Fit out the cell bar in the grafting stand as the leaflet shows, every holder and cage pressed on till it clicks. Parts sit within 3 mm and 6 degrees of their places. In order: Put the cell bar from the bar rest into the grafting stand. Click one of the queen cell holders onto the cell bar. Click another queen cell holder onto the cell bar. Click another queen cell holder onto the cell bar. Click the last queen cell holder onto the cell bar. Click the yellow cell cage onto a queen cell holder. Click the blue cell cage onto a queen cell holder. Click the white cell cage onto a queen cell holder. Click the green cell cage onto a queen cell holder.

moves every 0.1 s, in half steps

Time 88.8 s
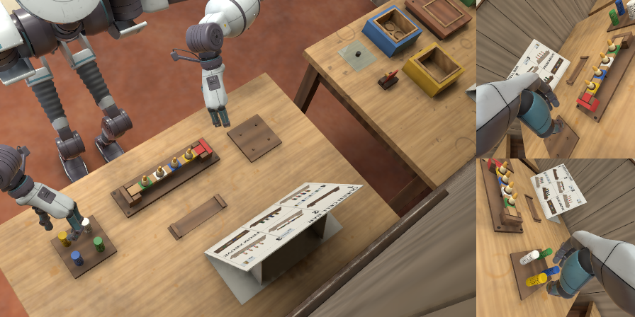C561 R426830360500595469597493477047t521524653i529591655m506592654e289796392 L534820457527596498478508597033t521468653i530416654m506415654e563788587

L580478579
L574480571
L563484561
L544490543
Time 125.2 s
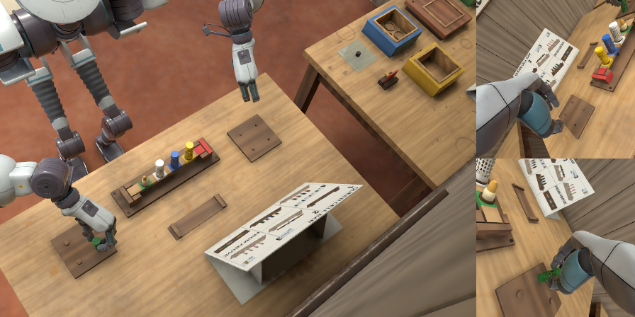C561 R450844358495595469593493465019t521534653i530574655m506574655e313798378 L554814476527596499478507597033t521468653i530416654m506416654e552798610

Rt501506498i500495498m500499499
R500500500t501513497i500492498m500499499
Rt501512497
Rt501510498m500497499
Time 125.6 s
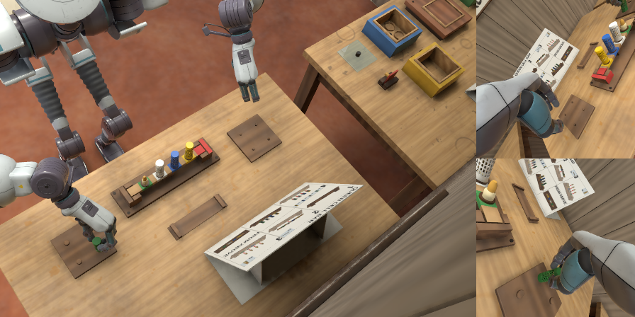C561 R450844358495595469593493465017t521537653i530573655m505575654e313798378 L554814476527596499478507597033t521468653i530416654m506416654e552798610

hold
hold
R500492500t501510498i499493498
R501480501e503484500
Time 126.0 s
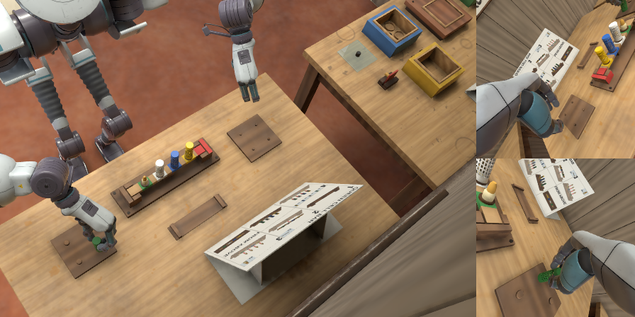C561 R450843358495595469593493465016t521537653i530573655m505575654e313798378 L554814476527596499478507597033t521468653i530416654m506416654e552798610

R506466511500502500500t501511497
R512454522i500492497m501496498
R523446540
R533440555500502500500t501511497
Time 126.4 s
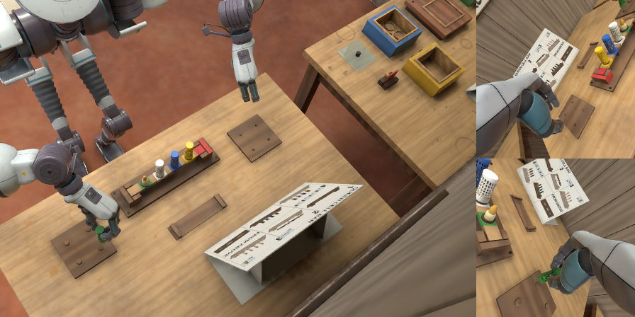C561 R453832364495595469593493464016t521537653i530572654m506575654e317793376 L553814476527596499478507597033t521468653i530416654m506416654e552798610

R540444566t501512497e556464481 Le500502500
R543450572500502500500e563462482
R546456575501504501500t501514496i499492497e573464480
R547458576e580460484
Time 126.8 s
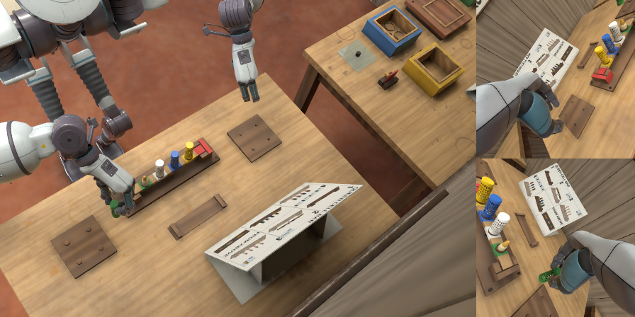C561 R463821380495595470592493462016t521537653i530572654m506575654e330786372 L554814476527596499478507597033t521468653i530416654m506416654e552798610

R547462579500502500500
R546466580500504500500
R547474579e587460494
R547482579501502501500
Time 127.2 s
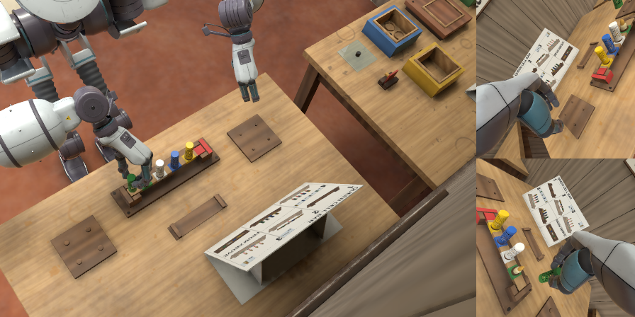C561 R473815397494595470591493460016t521538653i530573654m506575654e348777370 L554814476527596499478507597033t521468653i530416654m506416654e552798610

R541500571
R533516555500502500500
R520522532
R508518512
